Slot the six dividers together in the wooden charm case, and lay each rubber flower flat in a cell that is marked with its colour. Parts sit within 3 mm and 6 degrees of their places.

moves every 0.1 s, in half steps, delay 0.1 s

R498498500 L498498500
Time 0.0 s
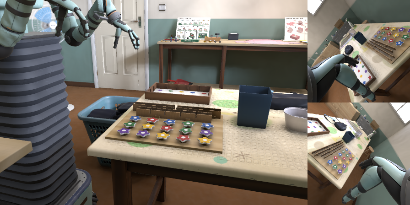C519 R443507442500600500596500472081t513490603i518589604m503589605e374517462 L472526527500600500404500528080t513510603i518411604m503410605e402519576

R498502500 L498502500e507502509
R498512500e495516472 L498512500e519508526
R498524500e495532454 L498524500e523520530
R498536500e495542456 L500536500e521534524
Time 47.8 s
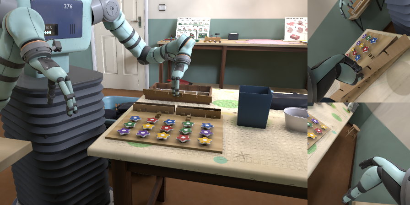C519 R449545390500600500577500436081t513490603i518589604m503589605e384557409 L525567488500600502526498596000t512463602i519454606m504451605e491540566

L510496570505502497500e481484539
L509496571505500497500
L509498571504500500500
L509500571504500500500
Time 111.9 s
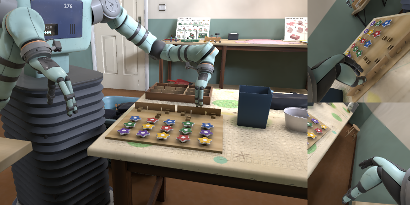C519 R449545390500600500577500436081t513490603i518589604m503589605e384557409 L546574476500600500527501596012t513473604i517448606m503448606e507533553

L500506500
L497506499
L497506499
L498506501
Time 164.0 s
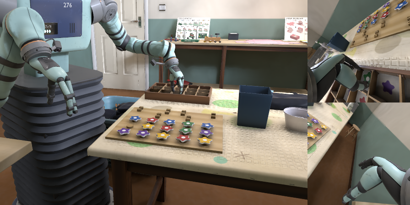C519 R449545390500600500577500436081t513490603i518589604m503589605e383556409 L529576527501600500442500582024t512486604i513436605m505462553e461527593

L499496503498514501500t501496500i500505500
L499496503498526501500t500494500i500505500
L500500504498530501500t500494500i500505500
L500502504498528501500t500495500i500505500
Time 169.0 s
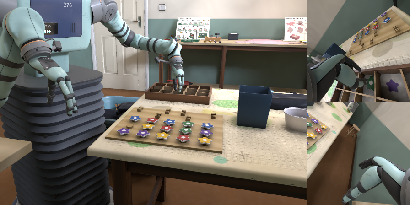C519 R449545390500600500577500436081t513490603i518589604m503589605e383556409 L530573524497599490464509593022t513485605i513436605m505463562e467523594

L497494479485500502500t500515500i500486500
L494494478486502503500
L493494479484502504500
L494494481485500502500
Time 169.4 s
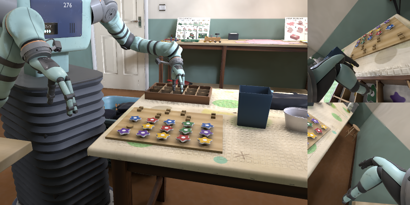C519 R449545390500600500577500436081t513490603i518589604m503589605e383556409 L529572519495598479464518592047t512502605i513420605m505463562e466526592

L494494485489500501500
L495494491492502502500
hold
L499496498
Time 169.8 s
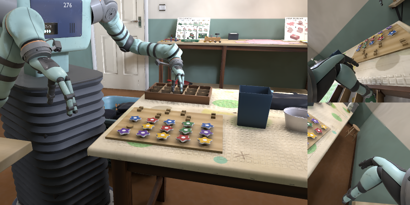C519 R449545390500600500577500436081t513490603i518589604m503589605e383556409 L528572516493596471465525590048t513502605i513419605m505463562e466528591

hold
hold
hold
L497498499
L497504499
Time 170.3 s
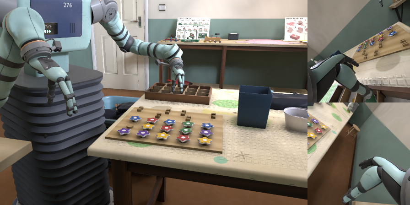C519 R449545390500600500577500436081t513490603i518589604m503589605e383556409 L528572516493596471465525590048t513502605i513419605m505463562e466528591

L498506501
L498508501
L497508499
L497508499
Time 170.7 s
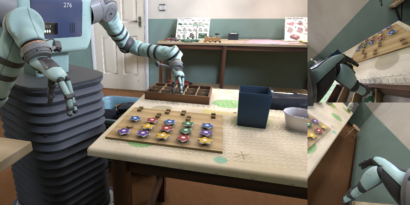C519 R449545390500600500577500436081t513490603i518589604m503589605e383556409 L528574516493596471465525590048t513502605i513419605m505463562e466530590

L497508499
L497508499
L497506499
L497506499
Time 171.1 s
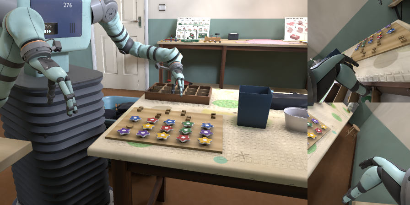C519 R449545390500600500577500436081t513490603i518589604m503589605e383556409 L528577516493596471465525590048t513502605i513419605m505463562e465531589

L498506501
L498508501
L498506501
L499504498
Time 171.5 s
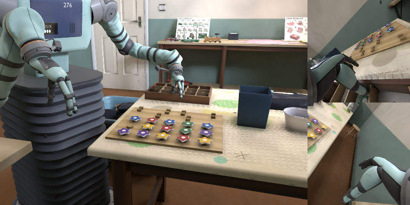C519 R449545390500600500577500436081t513490603i518589604m503589605e383556409 L528578516493596471465525590048t513502605i513419605m505463562e465532589

L497496499
hold
hold
hold
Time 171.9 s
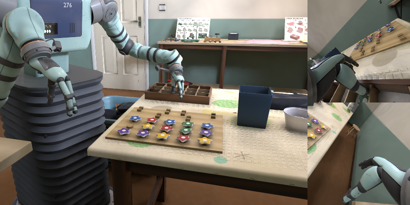C519 R449545390500600500577500436081t513490603i518589604m503589605e383556409 L528578516493596471465524590049t513503605i513419605m505463562e465532589

hold
hold
L500498500
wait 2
L498498501
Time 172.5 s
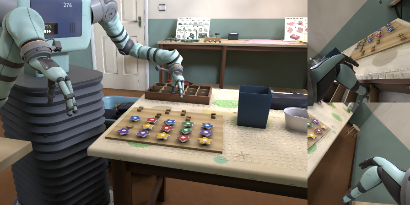C519 R449545390500600500577500436081t513490603i518589604m503589605e383556409 L529578516493596471465524590048t513502605i513419605m505463562e465532589

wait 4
L500498500500496500500
L500500500501490502500
L499498503500488504500t498499499
L499498503500486504500
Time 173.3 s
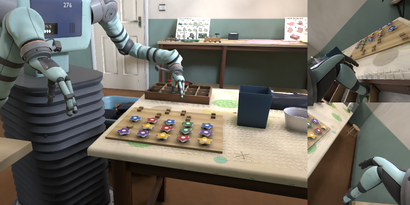C519 R449545390500600500577500436081t513490603i518589604m503589605e383556409 L529579516493596472460523589048t513502605i513419605m505463562e464531589

L501498502499486503500
L501498502499486503500t500501500
L500498500502488503500t501501501
hold
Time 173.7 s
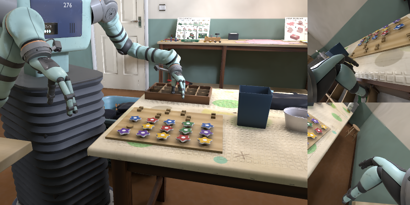C519 R449545390500600500577500436081t513490603i518589604m503589605e383556409 L529579516493595471450522584047t511501604i513419605m505463562e463531590

hold
hold
Lt501501500
hold
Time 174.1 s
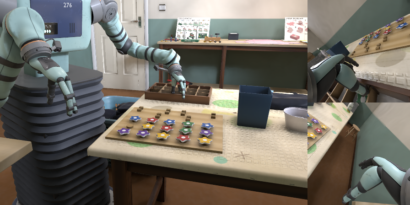C519 R449545390500600500577500436081t513490603i518589604m503589605e383556409 L530579516493596472449521583048t512502605i513419605m505463562e463531590

hold
Lt501501499
Lt502501499
hold
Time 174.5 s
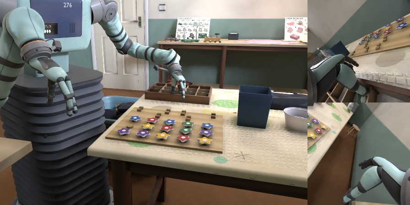C519 R449545390500600500577500436081t513490603i518589604m503589605e383556409 L530579516493596472449521583048t512502604i513419605m505463562e463531590

hold
Lt501501500
hold
L496498500498502501500
L497500499500508504500
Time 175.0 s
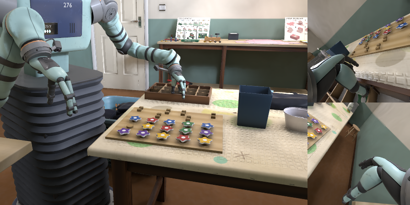C519 R449545390500600500577500436081t513490603i518589604m503589605e383556409 L529579516492595471450521584047t513502604i513419605m505463562e463531590

L496500498501512506500
L496498498501512509500t500502500
L496498498501512509500
L496498498501514509500
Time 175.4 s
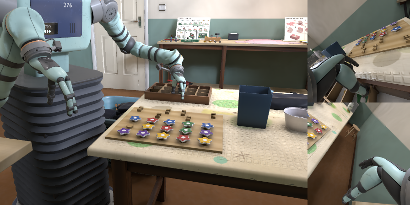C519 R449545390500600500577500436081t513490603i518589604m503589605e383556409 L529580516484595473456517588049t513503604i513419605m505463562e468530589

L496498498500512507500
Lt500499500
hold
L497498499
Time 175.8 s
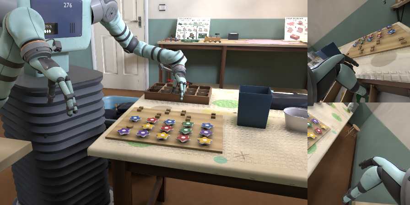C519 R449545390500600500577500436081t513490603i518589604m503589605e383556409 L528580516479594474460516590049t513503604i513419605m505463562e471529589

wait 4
L497498499
hold
Lt500499500
Lt500499501
hold
hold
L500496500
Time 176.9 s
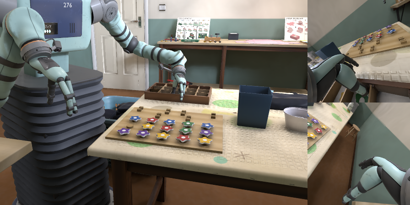C519 R449545390500600500577500436081t513490603i518589604m503589605e383556409 L528580515479594474460516590048t513502605i513419605m505463562e471529589

hold
L501498502
L504498502t500500499
hold
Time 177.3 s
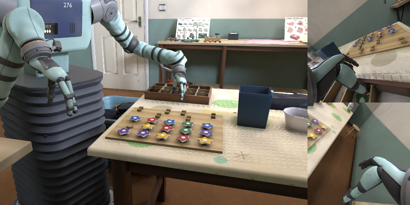C519 R449545390500600500577500436081t513490603i518589604m503589605e383556409 L529580516479594474460516590048t513502605i513419605m505463562e472529588

L501496502
Lt500501500
hold
hold
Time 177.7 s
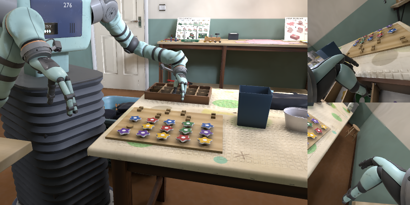C519 R449545390500600500577500436081t513490603i518589604m503589605e383556409 L530580516479594474460516590048t513502605i513419605m505463562e472529588

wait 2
L497494499
L498488501
L501480502
L502474503
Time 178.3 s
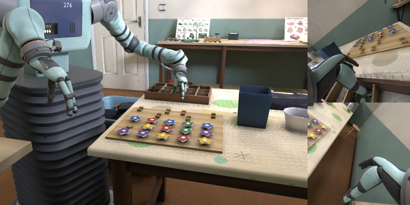C519 R449545390500600500577500436081t513490603i518589604m503589605e383556409 L530578516479594474460516590048t513502605i513419605m505463562e472528589

L502470503
L503466501
L501468495
L499474491
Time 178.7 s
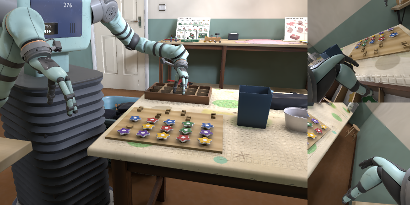C519 R449545390500600500577500436081t513490603i518589604m503589605e383556409 L531572516479594474460516590048t513502605i513419605m505463562e474525591

L497484495
hold
L497496499
hold
Lt500498500i500503500
L500496493502500499500t500492500i500509500
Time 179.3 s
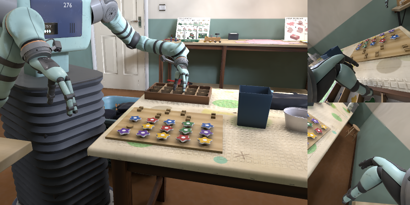C519 R449545390500600500577500436081t513490603i518589604m503589605e383556409 L531570515479594474460516590048t513502605i513419605m505463562e474524591

L503498485502498499500t500491500
L505500472503496498500t500496500i500504500m500500499
L507500459505492497500i500502500m500500501
L508498445507490496500t500497500i500504500m500500501
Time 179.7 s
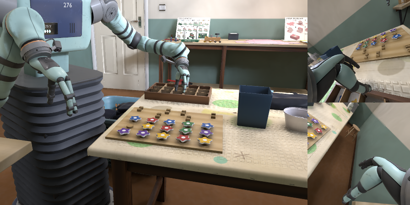C519 R449545390500600500577500436081t513490603i518589604m503589605e383556409 L532571511480595476458515590037t513495605i513427605m505463562e478524589

L511496434509490495500m500500501
L514494423509488495500t500497500e543520459
L515494418509486495500t500499500i500502500m500500499
L515496418509486492500t500495500i500507500m500500498
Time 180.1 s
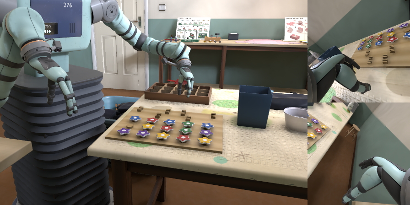C519 R449545390500600500577500436081t513490603i518589604m503589605e382556409 L535571495485597480451510587032t513492605i513431605m505463563e488528581

L513496419509486492500t500501500i500501500m500500499
L513496419510486494500t500499500i500498500
L513496419510486494500m500500501
L513494419508486493500e529534414
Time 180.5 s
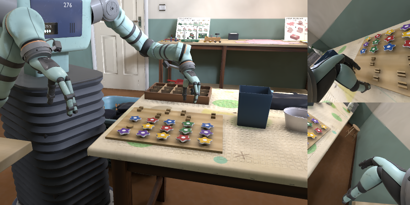C519 R449545390500600500577500436081t513490603i518589604m503589605e382556409 L539571477491599487443505582030t513491605i513433605m505463562e497534565

L513494419508486493500
L512494417510486494500
L512496417510486494500
L513502426509488495500
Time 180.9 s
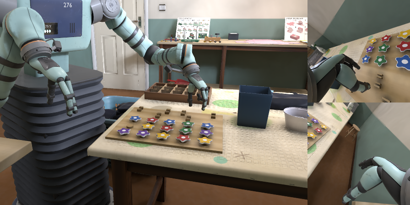C519 R449545390500600500577500436081t513490603i518589604m503589605e382556409 L543571459496600494434502575030t513490605i513432605m505463563e502539545

L509508435509490495500
L508512449506492494500
L506512462504494495500
L503510477
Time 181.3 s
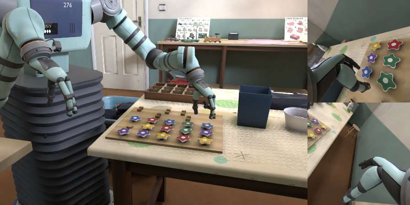C519 R449545389500600500577500436081t513490603i518589604m503589605e382556409 L546574446500600499429500570030t513490605i513432605m505463563e504541531

L500504488502498499500
L500500496
hold
hold
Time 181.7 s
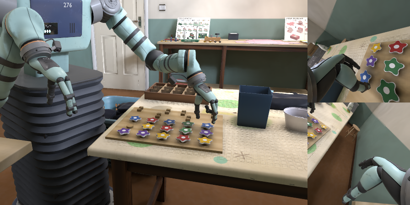C519 R449545389500600500577500436081t513490603i518589604m503589605e382556409 L546575443500600501428500569030t513490605i513432605m505463563e504541529

hold
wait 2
L504502502498496501500
L506506503497494499500
L506508503
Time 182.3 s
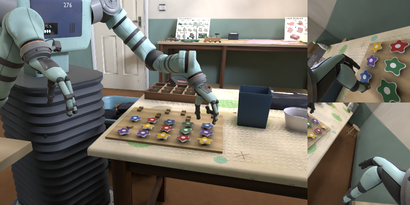C519 R449545389500600500577500436081t513490603i518589604m503589605e382556409 L547576444500600500426500568030t513490605i513432605m505463563e503541529

L505510501500496500500
L503510501
L498510501
L498510501
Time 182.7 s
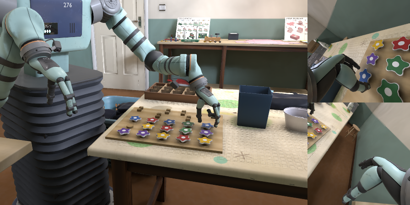C519 R449545389500600500577500436081t513490603i518589604m503589605e382556409 L548579444500600500425500566030t513490605i513432605m505463563e503542528

L498508501
hold
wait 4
Lt500495500i500505500
hold
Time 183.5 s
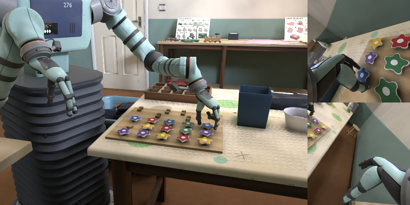C519 R449545389500600500577500436081t513490603i518589604m503589605e382556409 L548581444500600500425500566030t513490605i513432605m505463563e502542528

Lt500495500i500505500
Lt500496500i500505500
Lt500499500i500502500
Lt500496499i501504499m500500498
Lm500500497
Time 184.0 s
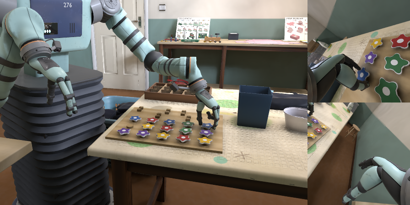C519 R449545389500600500577500436081t513490603i518589604m503589605e382556409 L548581444500600500425500566024t513486605i513436605m505463562e502542528

Lt500494499i500505499
Lm500500497
Li500505500
Li501506500m500500497
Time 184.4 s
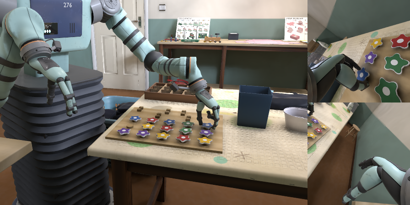C519 R449545389500600500577500436081t513490603i518589604m503589605e382556409 L548581444500600500425500566023t513485604i512437605m505463559e502542528

L498494501
L498490501t501494499
L498482504m500500499
L497474506i500506499
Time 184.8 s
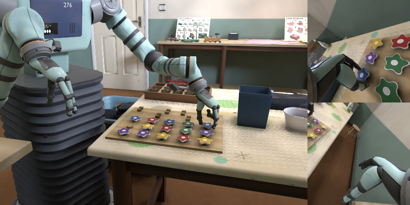C519 R449545389500600500577500436081t513490603i518589604m503589605e382556409 L548580444500600500425500566022t513485604i513437606m505463556e503542529

L499470514m500499499
L503468526500502500500
L505468541500504500500t500493500m500500499
L508474555500504500500i501507499
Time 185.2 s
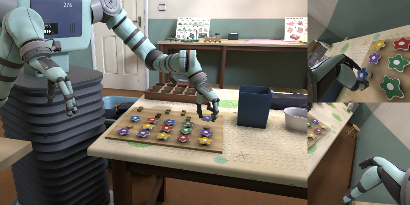C519 R449545389500600500577500436081t513490603i518589604m503589605e382556409 L549574448500600500426500567023t513485604i513437605m505463555e504540534

L509482568500506500500t500493499m500500499
L509492580500508500500t500492499i501508499
L509496585500508500500m500499499
L510496589500508500500m500500499
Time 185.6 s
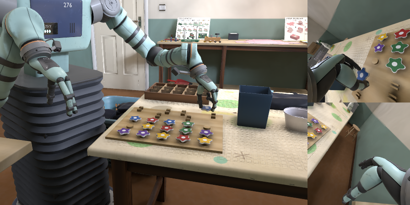C519 R449545389500600500577500436081t513490603i518589604m503589605e382556409 L551571464500600499429501571022t513485605i513438605m505463554e503537550

L508498590501508502500m500500499
L508500590501508502500
L509498592500506500500
L512496593500506500500
